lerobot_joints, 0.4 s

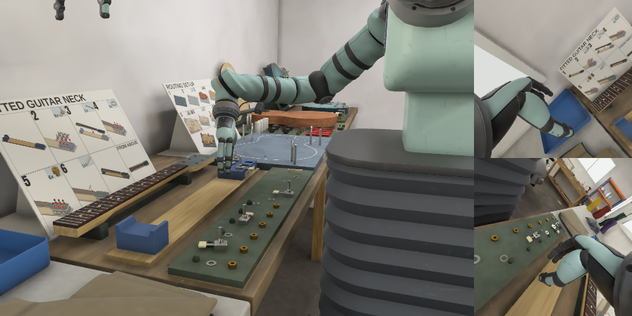R joints 40 34 -47 95 104 -85 -27, 394 -59 91, 0 0 -100, -19 98 0, 31, tips 12 18 105, 17 61 106, 4 62 106. L joints 81 75 -56 107 103 -94 80, 509 255 400, 0 0 -100, -100 0 0, 47, tips 13 2 104, 12 -80 105, 5 -36 62. Torso joints 384. Base. Camera 77 774 329, 32 -92 -24, -94 -33 0
{"right_j1.pos": 40.1, "right_j2.pos": 34.0, "right_j3.pos": -46.8, "right_j4.pos": 94.9, "right_j5.pos": 104.2, "right_j6.pos": -84.7, "right_j7.pos": -27.2, "right_grip.pos": 39, "right_thumb_x.pos": 12.2, "right_thumb_y.pos": 17.7, "right_thumb_z.pos": 104.8, "right_index_x.pos": 17.5, "right_index_y.pos": 61.0, "right_index_z.pos": 105.9, "right_middle_x.pos": 3.9, "right_middle_y.pos": 61.8, "right_middle_z.pos": 105.7, "left_j1.pos": 80.7, "left_j2.pos": 75.0, "left_j3.pos": -56.3, "left_j4.pos": 107.4, "left_j5.pos": 102.9, "left_j6.pos": -94.3, "left_j7.pos": 80.5, "left_grip.pos": 59, "left_thumb_x.pos": 12.7, "left_thumb_y.pos": 1.7, "left_thumb_z.pos": 104.3, "left_index_x.pos": 12.3, "left_index_y.pos": -80.2, "left_index_z.pos": 105.2, "left_middle_x.pos": 5.5, "left_middle_y.pos": -36.4, "left_middle_z.pos": 62.4, "t1.pos": 384.4, "forward.pos": 0.0, "left.pos": 0.0, "turn_left.pos": 0.0}

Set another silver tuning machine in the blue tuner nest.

{"right_j1.pos": 42.7, "right_j2.pos": 23.8, "right_j3.pos": -51.4, "right_j4.pos": 93.0, "right_j5.pos": 97.4, "right_j6.pos": -83.9, "right_j7.pos": -21.4, "right_grip.pos": 38, "right_thumb_x.pos": 12.3, "right_thumb_y.pos": 17.4, "right_thumb_z.pos": 104.8, "right_index_x.pos": 17.5, "right_index_y.pos": 61.0, "right_index_z.pos": 105.9, "right_middle_x.pos": 3.9, "right_middle_y.pos": 61.4, "right_middle_z.pos": 105.6, "left_j1.pos": 80.7, "left_j2.pos": 75.1, "left_j3.pos": -56.3, "left_j4.pos": 107.4, "left_j5.pos": 102.9, "left_j6.pos": -94.3, "left_j7.pos": 80.5, "left_grip.pos": 59, "left_thumb_x.pos": 12.8, "left_thumb_y.pos": 1.6, "left_thumb_z.pos": 104.4, "left_index_x.pos": 12.4, "left_index_y.pos": -79.7, "left_index_z.pos": 105.2, "left_middle_x.pos": 5.5, "left_middle_y.pos": -36.4, "left_middle_z.pos": 62.5, "t1.pos": 384.2, "forward.pos": 0.1, "left.pos": 0.1, "turn_left.pos": 0.0}
